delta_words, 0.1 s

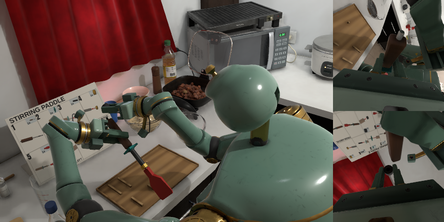R -238 534 944, -90 20 40, -44 -21 -87, 24. L -194 609 874, 79 47 39, 59 -76 -28, 26. Base. Camera 1801, -4 51 86, 100 8 0

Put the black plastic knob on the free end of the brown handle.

R left 3 up 3 near 15 tipnear 4 cw 4 tipleft 3 close 24 L right 0 tipaway 0 close 26 B500500500
